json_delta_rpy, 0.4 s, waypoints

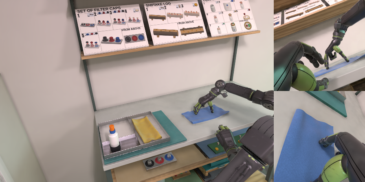R 631 -8 14, 0 2 -100, 32 95 2, 96, tips 15 -12 123, 24 105 125, 7 106 125, -10 40 66, -22 39 59. L 366 72 40, 80 -38 -46, -50 0 -87, 31, tips 15 -24 124, 24 -70 125, 6 -70 125, -10 -40 66, -21 -39 59. Base. Camera -248 731 699, 88 -26 -41, -32 -94 -9

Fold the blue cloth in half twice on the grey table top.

{"right": {"position": {"x": -1.4, "y": -1.2, "z": -2.6}, "rotation": {"roll": -0.6, "pitch": 0.1, "yaw": -4.1}, "thumb": {"thumb_x": 0.0, "thumb_y": -0.1, "thumb_z": 0.3}, "index": {"index_x": 0.0, "index_y": 0.6, "index_z": 0.2}, "middle": {"middle_x": -0.3, "middle_y": -0.1, "middle_z": 0.2}, "ring": {"ring_x": 0.0, "ring_y": 0.4, "ring_z": -0.2}, "little": {"little_x": 0.4, "little_y": 0.1, "little_z": -0.5}}, "left": {"position": {"x": 0.4, "y": 0.0, "z": -0.1}, "thumb": {"thumb_x": 0.1, "thumb_y": 0.2, "thumb_z": 0.0}, "index": {"index_x": -0.1, "index_y": 0.0, "index_z": -0.3}, "middle": {"middle_x": 0.0, "middle_y": -0.2, "middle_z": -0.2}, "ring": {"ring_x": 0.0, "ring_y": -0.3, "ring_z": -0.1}, "little": {"little_x": 0.1, "little_y": 0.0, "little_z": 0.1}}}
